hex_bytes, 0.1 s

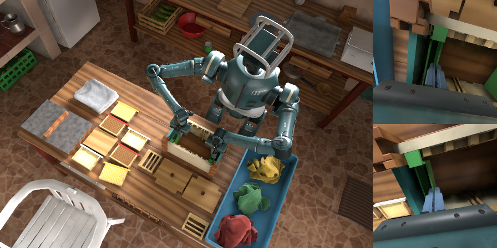R 46 1411 708, -1 100 0, 88 0 -48, 2. L 240 1412 602, 0 100 0, -88 0 48, 2. Base. Camera 1548, 5 88 48, 100 -6 0

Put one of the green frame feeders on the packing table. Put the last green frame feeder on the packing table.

7FC80079A800800800F9F7F67F979B800800800F8D800800800
